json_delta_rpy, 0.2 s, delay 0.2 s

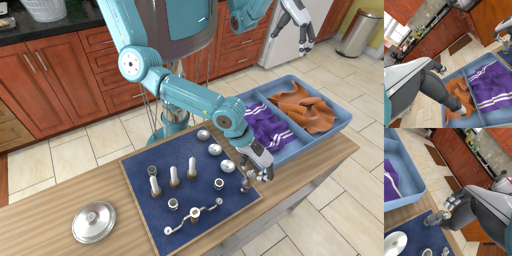R 603 -195 146, 0 0 -100, 98 20 0, 36, tips 15 22 124, 24 73 125, 6 74 125. L 448 126 372, 0 0 -100, -100 0 0, 96, tips 15 12 123, 21 -106 124, 4 -106 125. Base. Camera 702 -559 713, -46 46 -75, 69 72 2

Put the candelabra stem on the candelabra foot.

{"right": {"position": {"x": 0.2, "y": -0.1, "z": -3.8}, "grip": 0.39}}
